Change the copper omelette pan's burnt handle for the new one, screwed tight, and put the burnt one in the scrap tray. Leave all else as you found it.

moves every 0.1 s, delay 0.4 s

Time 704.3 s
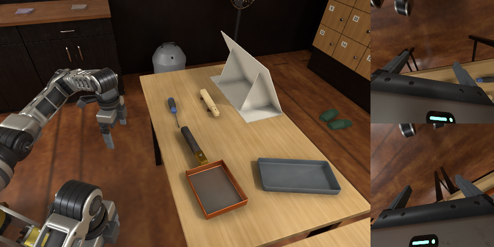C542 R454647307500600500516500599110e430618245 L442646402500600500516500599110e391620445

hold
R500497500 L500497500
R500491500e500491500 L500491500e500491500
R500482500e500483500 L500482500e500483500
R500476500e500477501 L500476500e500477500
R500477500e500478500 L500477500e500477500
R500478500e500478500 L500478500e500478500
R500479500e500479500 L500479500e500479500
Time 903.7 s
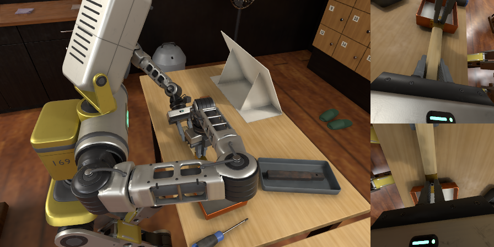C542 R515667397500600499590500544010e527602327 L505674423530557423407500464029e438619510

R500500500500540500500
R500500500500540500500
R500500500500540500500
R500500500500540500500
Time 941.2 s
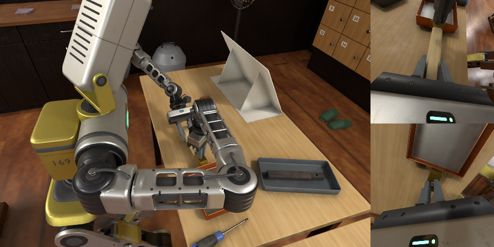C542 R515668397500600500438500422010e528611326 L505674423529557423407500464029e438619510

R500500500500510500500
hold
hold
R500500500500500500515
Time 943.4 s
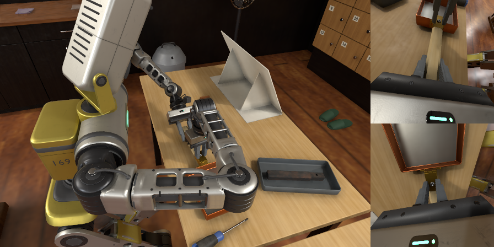C542 R515668397500600500411500455018e528611326 L505674423529557423407500464029e438619510

R500500500500469500500
R500500500500469500500
R500500500500469500500
R500500500500469500500
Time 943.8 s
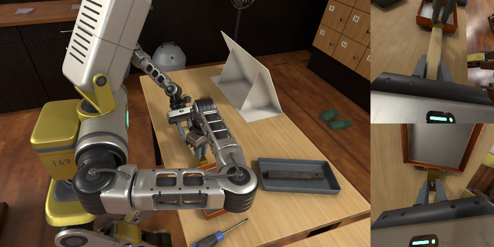C542 R515668397500600500432500426018e528611326 L505674423529557423407500464029e438619510

R500500500500469500500
R499500500500469500500
R499500500500469500500
R500500500500469500500
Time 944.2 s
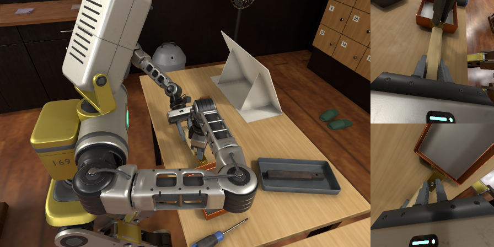C542 R515668397500600500473500404018e528611326 L505674423529557423407500464029e438619510

R500500500500469500500
R500500500500469500500
R500500500500469500500
R501500501500469500500
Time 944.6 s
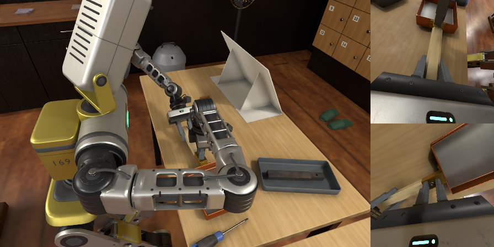C542 R515668397500600500519500402018e528611326 L505674423529557423407500464029e438619510

R501500501500469500500
R500500500500469500500
R500500499500469500500
R500500499500470500500
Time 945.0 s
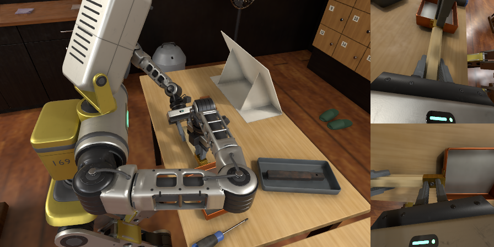C542 R515668397500600500561500421018e528612326 L505674423529557423407500464029e438619510

R500500500500470500500
R500500500499469500500
R500500500499469500500
R500500500500469500500
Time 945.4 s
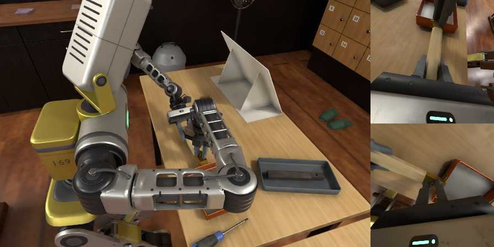C542 R515668397500600500590500457018e528612326 L505674423529557423407500464029e438619510

R500500500500469501500
R500500500500469501500
R500500500500476500500
R500500500500488500500
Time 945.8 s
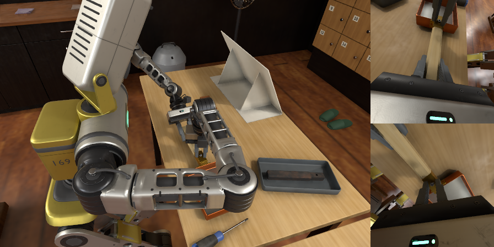C542 R515668397500600499600500501018e528612326 L505674423529557423407500464029e438619510

R500500500500497500500
hold
hold
R500500499
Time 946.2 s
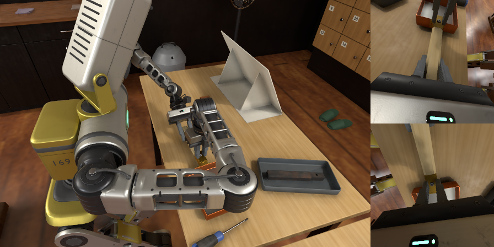C542 R515668397500600499592500540018e528612326 L505674423529557423407500464029e438619510

hold
hold
hold
R500500500500500500494
hold
